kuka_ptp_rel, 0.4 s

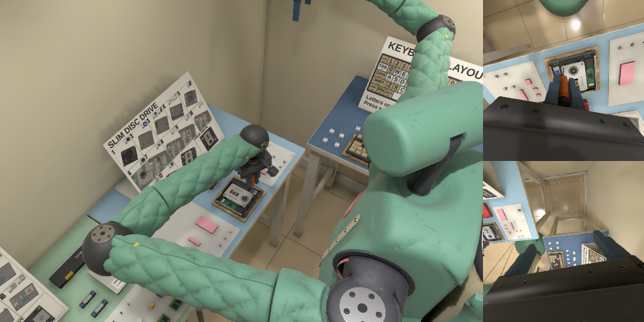R joints -27 87 54 105 94 -116 14, 543 -718 1226, 0 0 -100, 0 -100 0, 110. L joints 83 10 -98 119 -100 86 76, 477 -185 903, 0 0 -100, 56 83 0, 16. Torso joints 679. Camera 174 535 1978, 27 -57 -78, -90 -44 0

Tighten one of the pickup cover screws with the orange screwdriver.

L: PTP_REL {A1 -1.74, A2 0.08, A3 1.31, A4 -0.12, A5 -0.89, A6 1.70, A7 23.60}
L: GRIP(8.9)
